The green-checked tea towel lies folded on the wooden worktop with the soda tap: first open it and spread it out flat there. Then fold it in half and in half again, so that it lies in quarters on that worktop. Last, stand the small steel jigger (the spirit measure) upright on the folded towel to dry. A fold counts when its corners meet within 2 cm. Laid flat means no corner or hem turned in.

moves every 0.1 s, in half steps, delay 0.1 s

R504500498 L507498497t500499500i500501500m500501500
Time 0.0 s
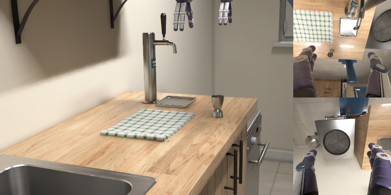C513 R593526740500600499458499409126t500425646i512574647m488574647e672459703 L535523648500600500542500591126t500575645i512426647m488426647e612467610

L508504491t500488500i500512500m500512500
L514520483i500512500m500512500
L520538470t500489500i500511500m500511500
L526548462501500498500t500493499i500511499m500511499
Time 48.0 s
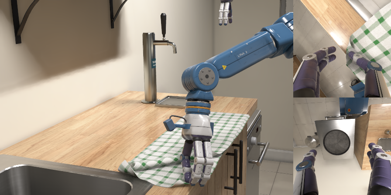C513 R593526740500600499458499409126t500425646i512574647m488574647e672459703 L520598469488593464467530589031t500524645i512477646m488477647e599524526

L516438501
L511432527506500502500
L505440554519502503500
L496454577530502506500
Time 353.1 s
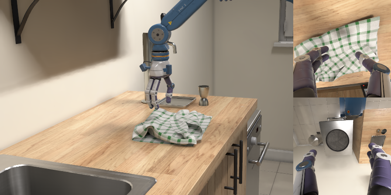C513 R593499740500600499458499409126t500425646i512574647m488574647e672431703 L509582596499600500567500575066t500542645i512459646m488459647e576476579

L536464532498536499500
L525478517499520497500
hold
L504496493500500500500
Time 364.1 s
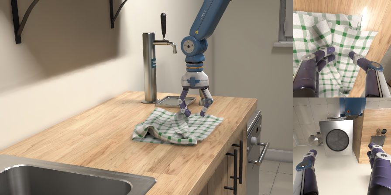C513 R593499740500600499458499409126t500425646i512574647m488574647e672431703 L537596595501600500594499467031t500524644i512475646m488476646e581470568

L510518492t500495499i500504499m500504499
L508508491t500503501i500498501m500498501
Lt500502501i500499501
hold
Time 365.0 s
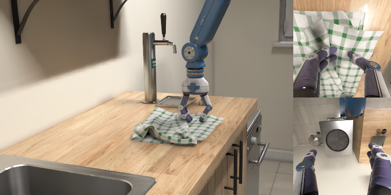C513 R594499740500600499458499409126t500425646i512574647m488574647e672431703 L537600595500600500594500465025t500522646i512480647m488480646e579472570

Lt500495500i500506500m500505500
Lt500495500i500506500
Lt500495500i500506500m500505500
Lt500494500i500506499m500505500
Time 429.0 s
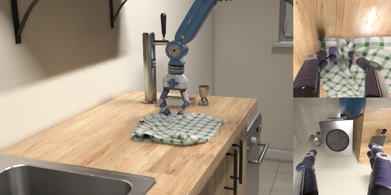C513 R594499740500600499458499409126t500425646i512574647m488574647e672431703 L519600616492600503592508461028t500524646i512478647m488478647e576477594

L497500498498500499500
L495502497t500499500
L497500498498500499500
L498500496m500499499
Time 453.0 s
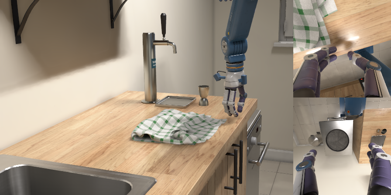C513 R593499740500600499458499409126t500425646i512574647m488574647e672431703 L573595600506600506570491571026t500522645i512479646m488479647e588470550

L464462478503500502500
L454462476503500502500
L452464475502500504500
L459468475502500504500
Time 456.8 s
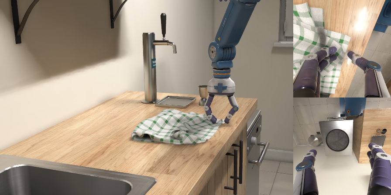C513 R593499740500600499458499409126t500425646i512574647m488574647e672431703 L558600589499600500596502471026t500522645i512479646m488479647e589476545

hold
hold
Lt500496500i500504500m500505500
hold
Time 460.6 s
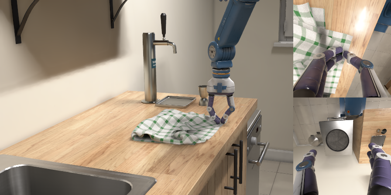C513 R593499740500600499458499409126t500425646i512574647m488574647e672431703 L557600589498600500596502471000t500510647i512494647m488494648e589475546

L519492501499480497500
L523494506499470497500
L523496508500464500500
L525498510500462500500
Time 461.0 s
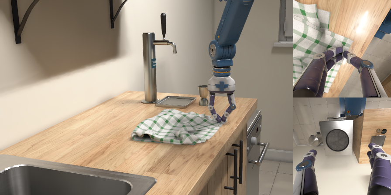C513 R593499740500600499458499409126t500425646i512574647m488574647e672431703 L559599592498600500599502488000t500509646i512495647m488495648e587473549

L525498510500460500500
L523498508498460499500
L523498506499466497500
L521500505501472498500
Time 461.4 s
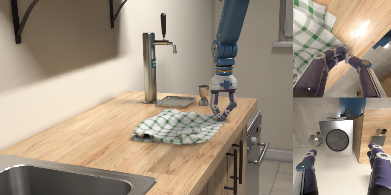C513 R593499740500600499458499409126t500425646i512574647m488574647e672431703 L561599596498600499599502516000t500505645i512496646m488499646e585470557

L518500498500484500500
hold
hold
hold
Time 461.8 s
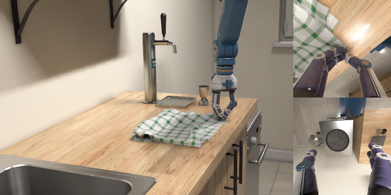C513 R593499740500600499458499409126t500425646i512574647m488574647e672431703 L562599597498600499597502526000t500505645i512496646m488499646e584468561

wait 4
Lt500490495m500508497
Lt500497497i500502498m500501498
Lt500508500i500492500m500490500
Lt500515501i500486501m500489500
Lt500516501i500485501m500487500
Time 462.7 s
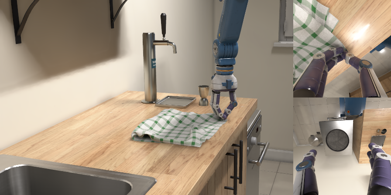C513 R593499740500600499458499409126t500425646i512574647m488574647e672431703 L562599597498600499597502526000t500506644i512495646m488497646e584468560

Lt500510501m500488501
Li500496500
hold
hold
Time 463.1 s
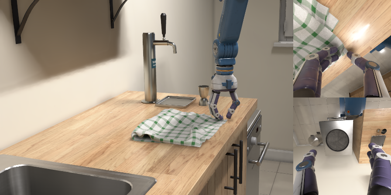C513 R593499740500600499458499409126t500425646i512574647m488574647e672431703 L562599597498600499597502526022t500520646i512481647m488483646e584468560

hold
L514498490
L516498491t500499500
L518500491
L520500492
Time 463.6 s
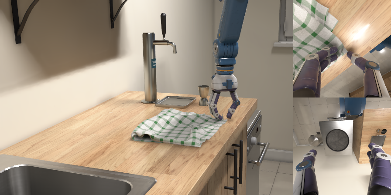C513 R593499740500600499458499409126t500425646i512574647m488574647e672431703 L562599597498600499597502526022t500520646i512481647m488481647e585468560

L520500492
L520498492
L520500492
L518500491
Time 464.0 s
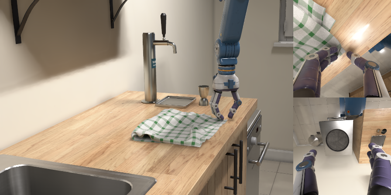C513 R593499740500600499458499409126t500425646i512574647m488574647e672431703 L564599598498600499597502526022t500520646i512481647m488481647e585468561

hold
L514498490
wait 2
L514500490
L517502492
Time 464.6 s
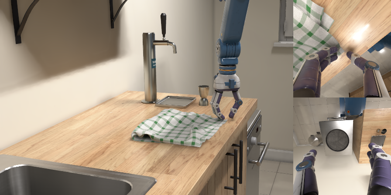C513 R593499740500600499458499409126t500425646i512574647m488574647e672431703 L564599598498600499597502526022t500520646i512481647m488481647e585468561

L522504493
L528504495
L532504495
L534502496
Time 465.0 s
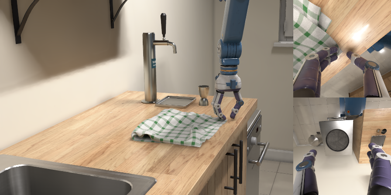C513 R593499740500600499458499409126t500425646i512574647m488574647e672431703 L566599598498600499597502526022t500520646i512481647m488481647e584468562

L534500496
L532494495
L529486493
L522476493498508499500
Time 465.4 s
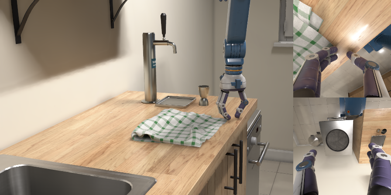C513 R593499740500600499458499409126t500425646i512574647m488574647e672431703 L571599600498600499597502526022t500520646i512481647m488481647e584467563

L510470492499522497500
L496472495499546497500
L485476497499568497500
L479478498499584497500
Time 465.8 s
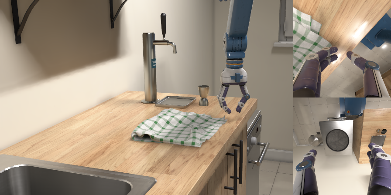C513 R593499740500600499458499409126t500425646i512574647m488574647e672431703 L570593600498600500600502508022t500520646i512481647m488481647e587464560

L475480498499592497500
L475482498499594497500
L474482499499596497500
L477486502499594497500
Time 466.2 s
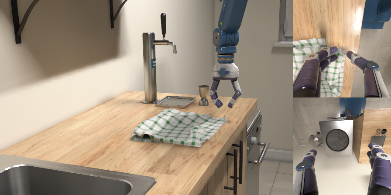C513 R593499740500600499458499409126t500425646i512574647m488574647e672431703 L563589602500600500585500447022t500520646i512481647m488481647e589460564

L482490502500594500500
L487494505500594500500
L490496508500594500500
L490498508500596500500
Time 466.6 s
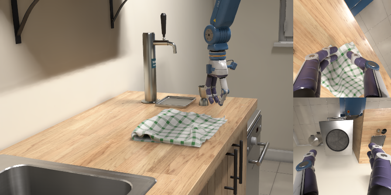C513 R593499740500600499458499409126t500425646i512574647m488574647e672431703 L557587605501600500533500406022t500520646i512481647m488481647e588458572

L490498508500596500500
L490500508500596500500
L490500508500596500500
L492502504500596500500
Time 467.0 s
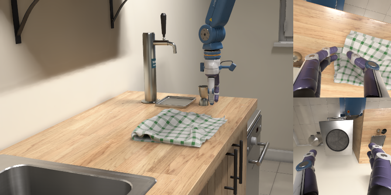C513 R593499740500600499458499409126t500425646i512574647m488574647e672431703 L554587609501600499465500406022t500520646i512481647m488481647e587457580

L494502501500594500500
L494504498500594500500
L495504497500596500500
L495504497500594500500
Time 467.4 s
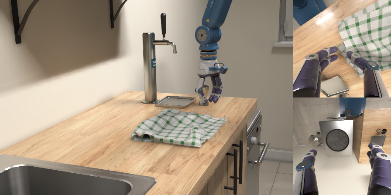C513 R593499740500600499458499409126t500425646i512574647m488574647e672431703 L551588611501600499413500450022t500520646i512481647m488481647e586457585

L494504498500590500500
L495504497500580500500
L498502496500566500500
L502500494500538500500
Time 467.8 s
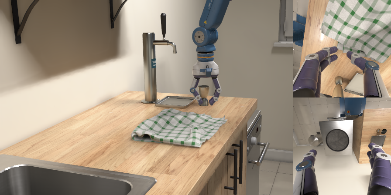C513 R593499740500600499458499409126t500425646i512574647m488574647e672431703 L549589613501600500401501513022t500520646i512481647m488481647e585459587

hold
hold
hold
L502508494496506502500t500503500i500497500m500497500
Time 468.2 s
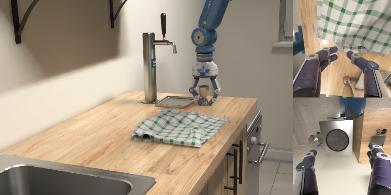C513 R593499740500600499458499409126t500425646i512574647m488574647e672431703 L548589613501600500404501529022t500520646i512481647m488481647e585459588

L499520497493514503500
L499530497493518503500
L499532497493516503500
L502532494495510504500
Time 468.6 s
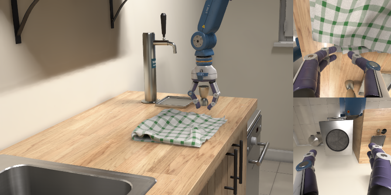C513 R593499740500600499458499409126t500425646i512574647m488574647e672431703 L547594614500600497408501539027t500522646i512478647m488478647e583462592

L503526492498504503500
L503522492499502502500
L506516492
L506508492
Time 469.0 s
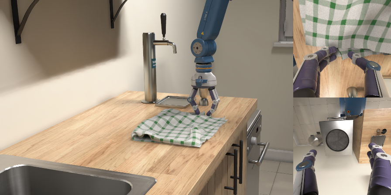C513 R593499740500600499458499409126t500425646i512574647m488574647e672431703 L547600614499600495409501542027t500523646i512478647m488478647e581466596

Lt500501500
hold
Lt500501500
L506502492
hold
Lt500495500i500506500m500505500
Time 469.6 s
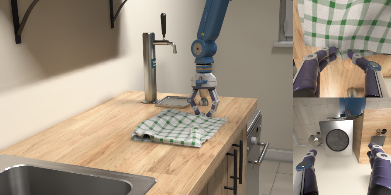C513 R594499740500600499458499409126t500425646i512574647m488574647e672431703 L547600614498600495409500542027t500523645i512478647m488478647e581467597

Lt500491500i500510500
L508502491t500496500i500505500m500505500
L511502488t500496500i500505500m500505500
L512502486t500496500i500504500m500505500
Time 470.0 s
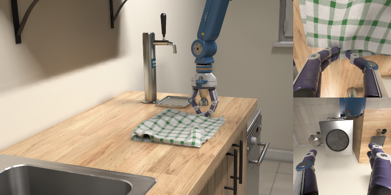C513 R594499740500600499458499409126t500425646i512574647m488574647e672431703 L547600614498600495409500542017t500517645i512484647m488483647e581467597

L513502487t500497499i500503499m500503499
L513502487t500487495i500510496m500509496
L513502487t500480491i500516494m500515494
L512502486498500499500t500483493i500513495m500513495
